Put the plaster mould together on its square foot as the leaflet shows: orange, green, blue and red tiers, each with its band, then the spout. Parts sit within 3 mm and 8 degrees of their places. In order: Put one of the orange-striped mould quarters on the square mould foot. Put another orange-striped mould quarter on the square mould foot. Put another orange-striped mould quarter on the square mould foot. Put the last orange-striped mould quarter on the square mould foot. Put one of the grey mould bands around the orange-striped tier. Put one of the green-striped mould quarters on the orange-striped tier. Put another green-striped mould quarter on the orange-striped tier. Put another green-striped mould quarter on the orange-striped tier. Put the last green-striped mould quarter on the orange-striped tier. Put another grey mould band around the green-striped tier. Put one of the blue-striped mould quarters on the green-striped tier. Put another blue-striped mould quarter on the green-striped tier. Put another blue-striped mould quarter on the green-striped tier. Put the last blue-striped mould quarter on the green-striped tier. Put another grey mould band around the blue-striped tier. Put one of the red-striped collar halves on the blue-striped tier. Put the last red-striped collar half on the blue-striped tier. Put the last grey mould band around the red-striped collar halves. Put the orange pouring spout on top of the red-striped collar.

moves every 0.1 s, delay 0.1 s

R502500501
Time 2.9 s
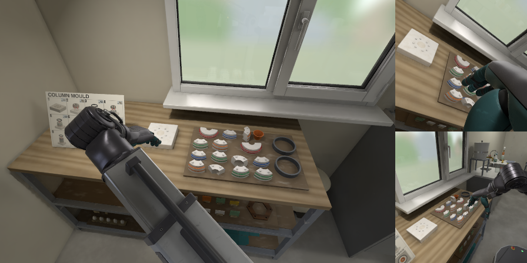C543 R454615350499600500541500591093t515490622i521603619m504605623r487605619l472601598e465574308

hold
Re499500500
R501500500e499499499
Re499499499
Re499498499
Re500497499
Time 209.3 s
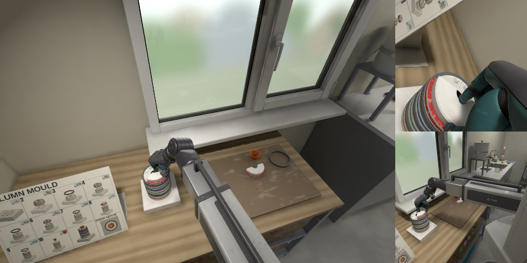C542 R462669371501600501413501549013t515522622i515567623m507532571r493529564l483531556e500619337

Ri500501500r500500499
Rt500499500i500501500r500500499
Rt500497500i500503500
Rt500494500i500509500m500500503r500500503l500499503
Rm500501507r499501506l499500505
Rt500497500m500500509l499501510
Rt500501500m499503510l499501507
Rr500501503l500500503
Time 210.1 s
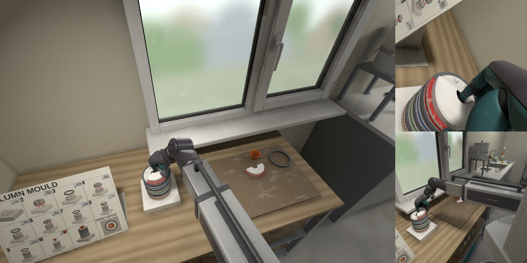C542 R462669371501600501413501549025t515515622i515578623m507532577r492529570l483531562e500619337

Rm500502504r500501503l500501502
Rm500501503l500501502
Rm500501503r499501503l500501502
Rr499501503l500501502
Rm500501502l500501502
Rr500500502
hold
Rl501500503
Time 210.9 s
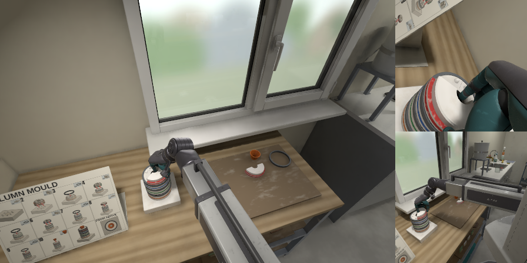C542 R462669371501600501413501549025t515517622i515578623m507536587r491531578l482533568e500619337

hold
hold
Rl500500501
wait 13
R503488501500504500500
R507477502499509501500
R513479503498519501500
R520486506498528502500
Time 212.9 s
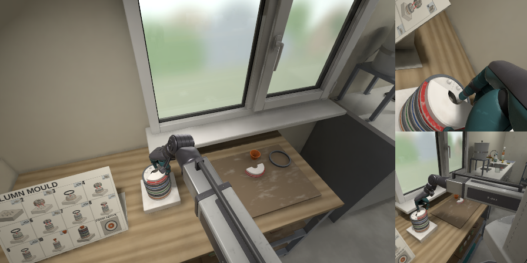C542 R465662372500600499422501562025t515517622i515578623m507536587r491531579l482533570e501613335

R525492507499532502500
R529495508499534502500
R532498509499534502500
R535501509499533502500
R538504510500533502500
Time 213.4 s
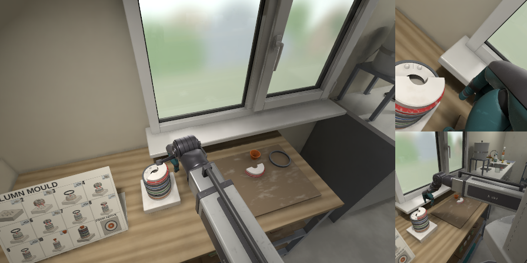C542 R478660375495600497467501594025t515517622i515578623m507536587r491531579l482533570e505612329

R540506510500533502500
R542509510500534502500
R544511511501534501500
R545513512501533501500
R546515512501533501500
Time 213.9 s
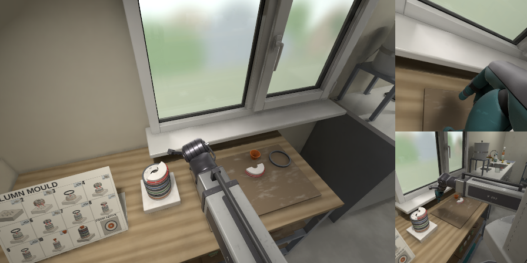C542 R500664381489599502530501595025t515517622i515578623m507536587r491531579l482533570e511615329

R547516512502534501500
R547517511502534501500
R548519512502534501500
R547520512502533501500
R546520511502533500500
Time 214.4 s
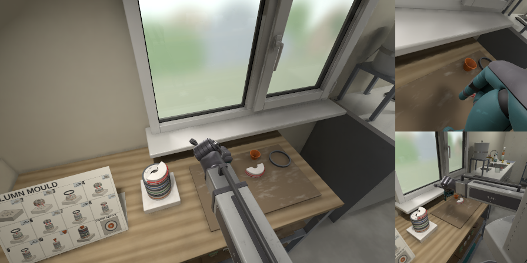C542 R528675389490599513584501554025t515517622i515578623m507536587r491531579l482533570e519624340

R546521511502534500500
R545520512503533500500
R544521512503533499500
R542520511502534499500
R541520510502534499500
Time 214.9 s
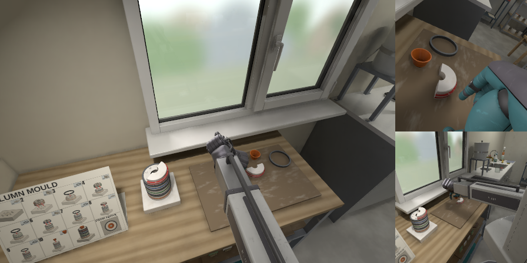C542 R549685394499598521600501500025t515517622i515578623m507536587r491531579l482533570e527632353

R539520510502533498500
R536519510502533498500
R533517510502533498500
R531516509502533498500
R528514508502533498500
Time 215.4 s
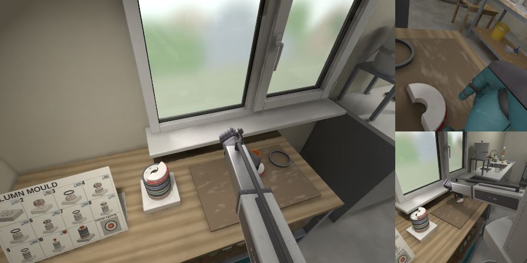C543 R568698400516596521580500440025t515517622i515578623m507536587r491531579l482533570e537645376

R524512507501532498500
R519509506501529498500
R514507505501523498500
R508503503500513499500
R503501501
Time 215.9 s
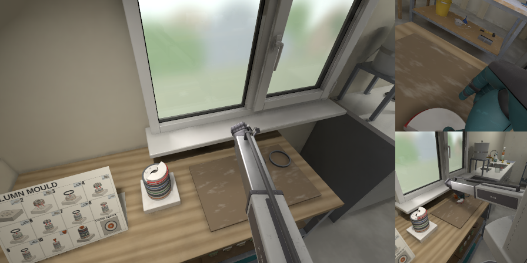C543 R578703403528595512539500408025t515517622i515578623m507536587r491531579l482533570e550652395

hold
R501500500500500500500
R501499500
hold
R501506500
R501516502
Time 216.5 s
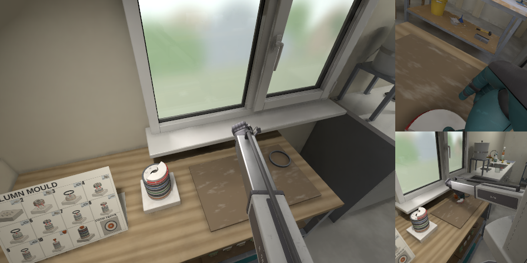C543 R578704403529595511538500407025t515517622i515578623m507536587r491531579l482533570e551653397

R501520502500499500500
R501518501
R501512500
hold
hold
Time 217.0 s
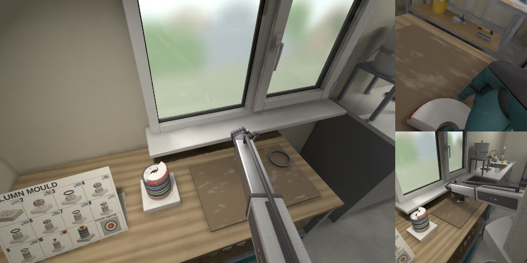C543 R579712403529595511538499408025t515517622i515578623m507536587r491531579l482533570e551660397

Ri500505500
Rt500504500i500502500
hold
Ri500499500
Rt499504500
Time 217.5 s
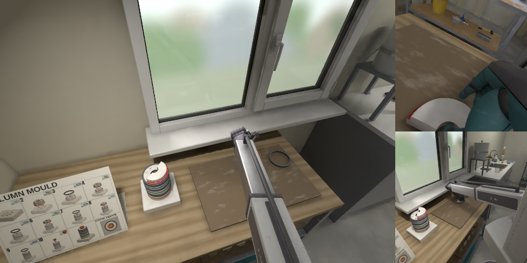C543 R579712403529595511538500408023t516520622i515581623m507536587r491531579l482533570e551660397

hold
Rt500503500i500499500
Rt500503500i500498500
Rt500504500
Rt500499500
Ri500499500
hold
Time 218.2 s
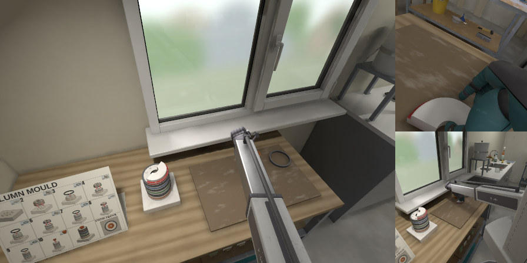C543 R579712403529595511538500408018t515524622i515578623m507536587r491531579l482533570e551660397

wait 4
Rt501503499i500501500
Rt501509498i500496500m500499498r500499497l501499499
Rt500503500i500501500m499500500r500500499l500500501
Rt500498501i499500500l500500501
Rt500496501i500498500m500501501
Rt500497500i500501500
Ri500502500
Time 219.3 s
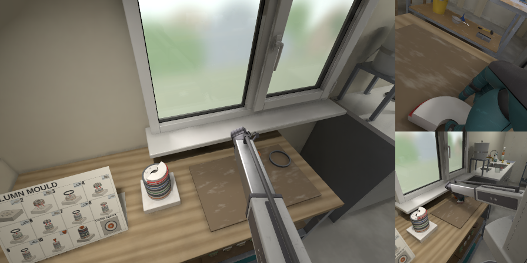C543 R579712403529595511538499408017t515524622i515576623m506536587r491531579l482532570e551660397

Ri500499500
Ri500501500
Ri500502500
Ri500502500
Ri500502500
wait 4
Rt500503499i500501500
Rt501510498i501495500m500499497r500499496l501500498
Rt501515496i501488500m500498496l502499496
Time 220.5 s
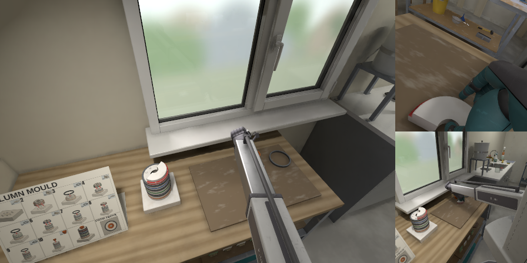C543 R579712403529595511538499408019t515525621i515580623m506537587r491531578l482532570e551660397

Rt501514496i501487499m500498496r500499496
Rt501518495i501482497m500498496r500499496l502499496
Rt501518495i501482497m500498496r500499496l501499496
Rm500499496r500499496l501499496
Rm500499496r500499496l501499496
